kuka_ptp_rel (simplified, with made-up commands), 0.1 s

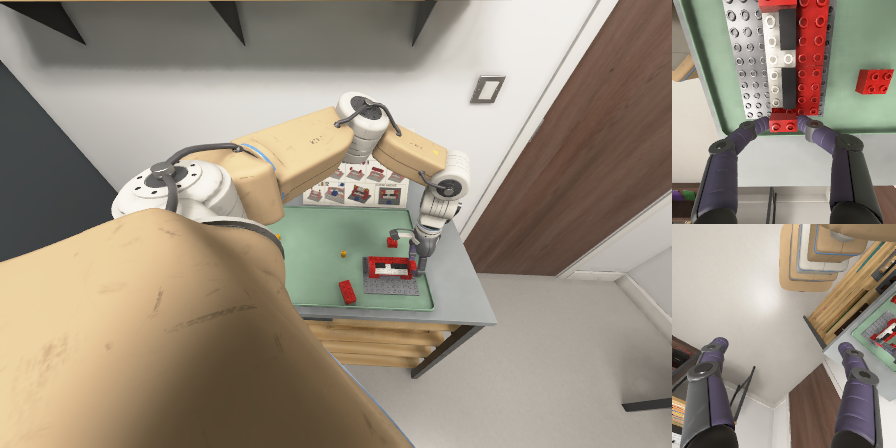R joints 150 27 -103 114 -83 54 85, 282 -201 420, 0 0 -100, 0 100 0, 126, tips 0 -74 146, 0 74 147. L joints 91 26 -114 77 -66 6 18, 445 259 66, 0 -2 -100, 57 82 -1, 27, tips 0 21 146, 0 -22 146. Torso joints 564. Base. Head 58 46. Camera 61 68 615, 37 59 -72, 84 -54 0

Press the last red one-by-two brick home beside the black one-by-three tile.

L: PTP_REL {A1 -0.03, A2 0.08, A3 -0.02, A4 0.04, A5 0.05, A6 -0.05, A7 -0.06}
L: GRIP(12.2)
